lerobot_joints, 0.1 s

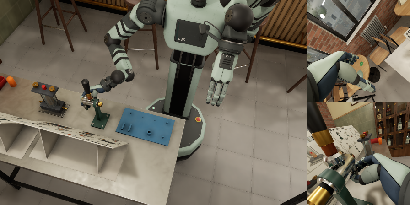R joints -4 45 142 115 -81 49 -92, 457 -408 106, 91 -5 -42, -5 -100 0, 19, tips 12 24 105, 20 55 106, 5 55 105, -8 34 55. L joints 156 5 44 64 63 -44 -32, 551 113 551, 0 0 -100, -100 0 0, 81, tips 13 10 103, 18 -89 104, 3 -89 105, -11 -90 102. Torso joints 834. Base. Camera 1042 43 1126, -56 -12 -82, -27 96 4
{"right_j1.pos": -4.3, "right_j2.pos": 44.8, "right_j3.pos": 142.0, "right_j4.pos": 114.5, "right_j5.pos": -81.4, "right_j6.pos": 49.2, "right_j7.pos": -91.6, "right_grip.pos": 23, "right_thumb_x.pos": 12.4, "right_thumb_y.pos": 23.8, "right_thumb_z.pos": 104.8, "right_index_x.pos": 20.0, "right_index_y.pos": 55.1, "right_index_z.pos": 105.6, "right_middle_x.pos": 5.4, "right_middle_y.pos": 54.9, "right_middle_z.pos": 105.4, "right_ring_x.pos": -8.4, "right_ring_y.pos": 33.8, "right_ring_z.pos": 55.2, "left_j1.pos": 156.1, "left_j2.pos": 5.0, "left_j3.pos": 44.0, "left_j4.pos": 64.4, "left_j5.pos": 62.6, "left_j6.pos": -44.1, "left_j7.pos": -31.8, "left_grip.pos": 100, "left_thumb_x.pos": 12.6, "left_thumb_y.pos": 10.3, "left_thumb_z.pos": 103.3, "left_index_x.pos": 17.8, "left_index_y.pos": -89.0, "left_index_z.pos": 104.3, "left_middle_x.pos": 3.4, "left_middle_y.pos": -89.5, "left_middle_z.pos": 105.3, "left_ring_x.pos": -10.6, "left_ring_y.pos": -90.1, "left_ring_z.pos": 102.1, "t1.pos": 833.6, "forward.pos": 0.0, "left.pos": 0.0, "turn_left.pos": 0.0}

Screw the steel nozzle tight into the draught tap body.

{"right_j1.pos": -4.3, "right_j2.pos": 44.9, "right_j3.pos": 141.9, "right_j4.pos": 114.6, "right_j5.pos": -81.3, "right_j6.pos": 49.3, "right_j7.pos": -91.5, "right_grip.pos": 3, "right_thumb_x.pos": 12.4, "right_thumb_y.pos": 26.6, "right_thumb_z.pos": 104.7, "right_index_x.pos": 20.0, "right_index_y.pos": 53.6, "right_index_z.pos": 105.1, "right_middle_x.pos": 5.4, "right_middle_y.pos": 51.6, "right_middle_z.pos": 105.3, "right_ring_x.pos": -8.4, "right_ring_y.pos": 33.9, "right_ring_z.pos": 55.1, "left_j1.pos": 156.1, "left_j2.pos": 5.0, "left_j3.pos": 44.0, "left_j4.pos": 64.4, "left_j5.pos": 62.6, "left_j6.pos": -44.1, "left_j7.pos": -31.8, "left_grip.pos": 100, "left_thumb_x.pos": 12.6, "left_thumb_y.pos": 10.3, "left_thumb_z.pos": 103.3, "left_index_x.pos": 17.8, "left_index_y.pos": -89.0, "left_index_z.pos": 104.3, "left_middle_x.pos": 3.4, "left_middle_y.pos": -89.5, "left_middle_z.pos": 105.3, "left_ring_x.pos": -10.6, "left_ring_y.pos": -90.1, "left_ring_z.pos": 102.1, "t1.pos": 833.5, "forward.pos": 0.0, "left.pos": -0.1, "turn_left.pos": 0.0}
